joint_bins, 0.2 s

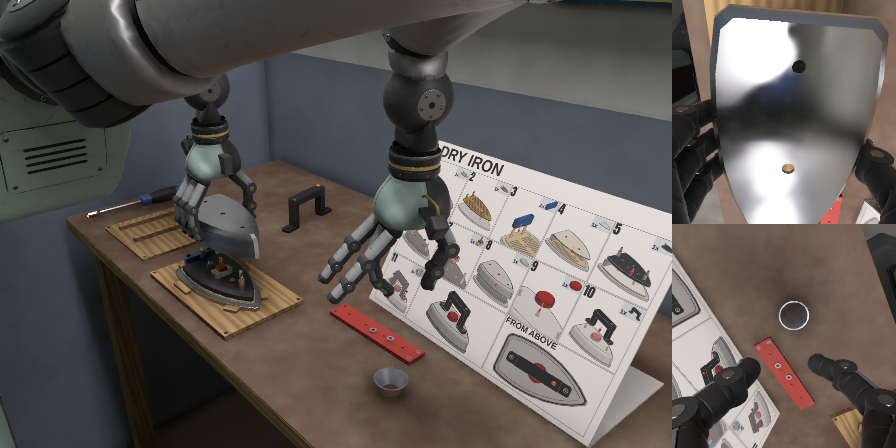R joints 126 63 -133 134 -72 3 1, 380 -311 178, 0 0 -100, -90 43 0, 36, tips 0 -28 145, 23 102 130, 0 26 146, -23 102 129. L joints 101 24 -112 134 -71 -5 15, 338 95 134, 1 0 -100, 100 -4 1, 95, tips 0 60 145, 23 -54 147, 0 -53 147, -23 -49 147. Torso joints 775. Base. Camera -85 -721 550, 58 69 -43, 76 -65 -1

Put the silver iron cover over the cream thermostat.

128 128 128 128 128 128 128 74 128 128 128 128 128 128 128 128 128 128 128 128 120 124 124 130 129 117 140 162 128 128 128 128 128 128 128 128 128 128 128 128 128 128 128 128
